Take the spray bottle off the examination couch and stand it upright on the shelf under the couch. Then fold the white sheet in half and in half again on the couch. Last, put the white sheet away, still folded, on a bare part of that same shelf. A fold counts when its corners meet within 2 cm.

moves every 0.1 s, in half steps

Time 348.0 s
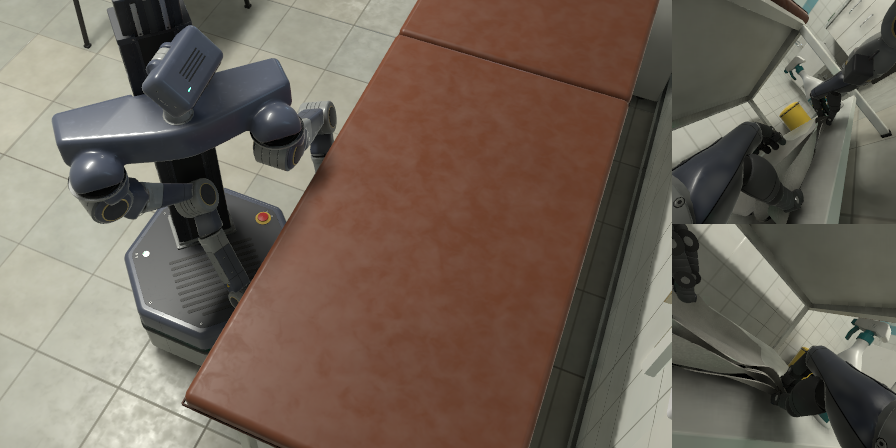C555 R482958460549574453553432449001t518535626i520552626m504551625r487547622l473549609e409886539 L503955505507573432492568573071t515492625i521406626m504406625r487405622l472404607e489874600

L501514510t501523495
L499512509t501521495
Lt501520496
L498506506
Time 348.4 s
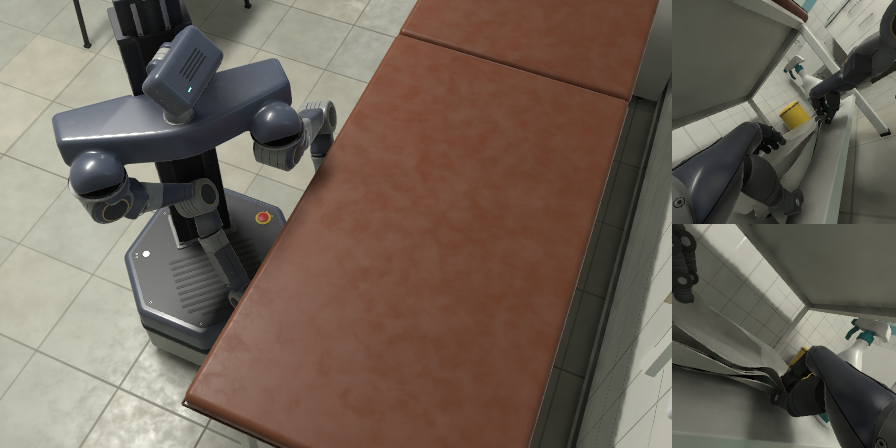C555 R482958460549574453553432449001t518535626i520552626m504551625r487547622l473549609e409886540 L503955505507573432492568573072t516493623i521406626m504406625r487405622l472404607e489874600

Lt502519497
L498504506
hold
L497504505
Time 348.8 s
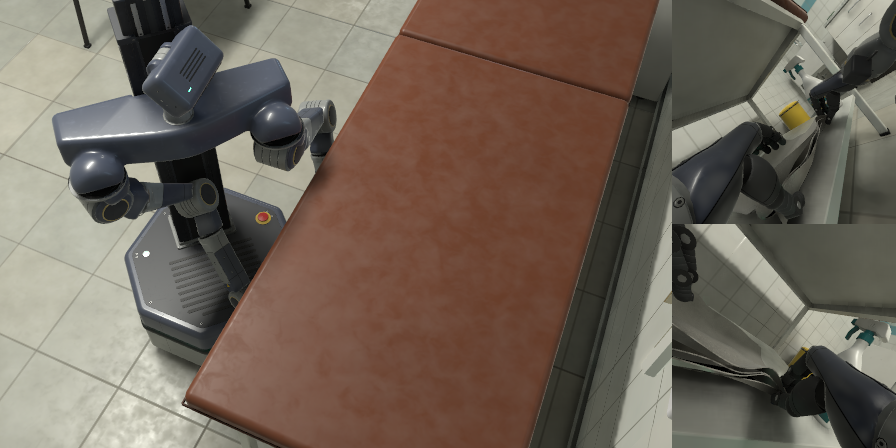C555 R482958460549574453553432449001t518535626i520552626m504551625r487547622l473549609e409886540 L503955505507574433492568573075t516496623i521406626m504406625r487405622l472404607e489873601

L497502505
hold
L498502503
L498502503t501513498
